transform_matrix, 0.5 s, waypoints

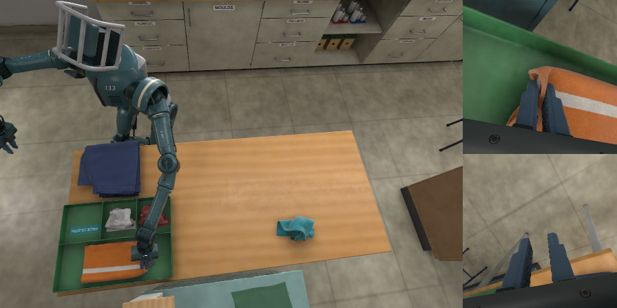R 539 -213 201, 26 1 -97, -92 -31 -25, 20. L 671 548 43, 57 13 -81, 56 -78 27, 7. Base. Camera 509 791 1323, -37 -12 -92, -48 87 8
right matrix: 0.301 -0.918 0.258 0.539 -0.951 -0.309 0.013 -0.213 0.068 -0.249 -0.966 0.201; gripper: 0.020
left matrix: 0.595 0.562 0.574 0.671 0.611 -0.781 0.130 0.548 0.521 0.273 -0.808 0.043; gripper: 0.007
base: 0.000 0.000 0.000

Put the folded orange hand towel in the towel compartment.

left matrix: 0.591 0.560 0.581 0.669 0.611 -0.781 0.130 0.551 0.527 0.278 -0.803 0.035; gripper: 0.005
